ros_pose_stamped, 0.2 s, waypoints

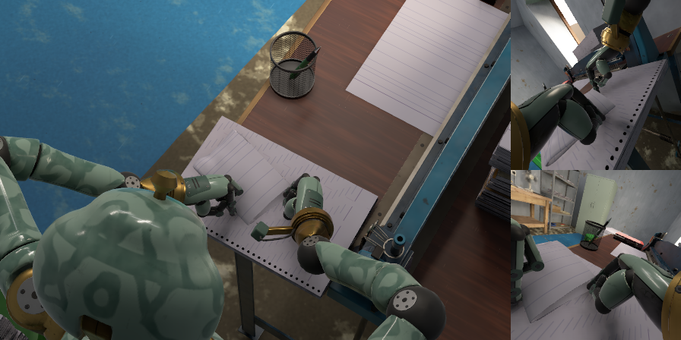R 452 53 32, 9 49 -87, 97 13 18, 0, tips 18 37 67, 15 39 104, 5 36 62. L 380 116 33, 15 -39 -91, -83 45 -33, 0, tips 18 -36 68, 15 -36 103, 5 -37 63. Camera -34 -206 1309, 35 23 -91, 54 -84 -1
right_pose: {position: {x: 0.4519, y: 0.0527, z: 0.0319}, orientation: {x: -0.618, y: -0.743, z: -0.225, w: 0.124}}
right_gripper: {position: 0.0000}
right_thumb: {thumb_x: 0.0181, thumb_y: 0.0371, thumb_z: 0.0674}
right_index: {index_x: 0.0147, index_y: 0.0393, index_z: 0.1043}
right_middle: {middle_x: 0.0049, middle_y: 0.0362, middle_z: 0.0623}
left_pose: {position: {x: 0.3803, y: 0.1157, z: 0.0330}, orientation: {x: 0.482, y: -0.850, z: 0.211, w: 0.034}}
left_gripper: {position: 0.0000}
left_thumb: {thumb_x: 0.0176, thumb_y: -0.0364, thumb_z: 0.0676}
left_index: {index_x: 0.0152, index_y: -0.0360, index_z: 0.1030}
left_middle: {middle_x: 0.0052, middle_y: -0.0369, middle_z: 0.0626}

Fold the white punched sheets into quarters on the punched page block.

right_pose: {position: {x: 0.4518, y: 0.0528, z: 0.0264}, orientation: {x: -0.619, y: -0.743, z: -0.221, w: 0.125}}
right_thumb: {thumb_x: 0.0181, thumb_y: 0.0372, thumb_z: 0.0674}
right_index: {index_x: 0.0127, index_y: 0.0450, index_z: 0.1062}
right_middle: {middle_x: 0.0049, middle_y: 0.0363, middle_z: 0.0623}
left_pose: {position: {x: 0.3812, y: 0.1156, z: 0.0319}, orientation: {x: 0.482, y: -0.850, z: 0.210, w: 0.035}}
left_thumb: {thumb_x: 0.0178, thumb_y: -0.0370, thumb_z: 0.0672}
left_index: {index_x: 0.0131, index_y: -0.0401, index_z: 0.1041}
left_middle: {middle_x: 0.0051, middle_y: -0.0371, middle_z: 0.0631}
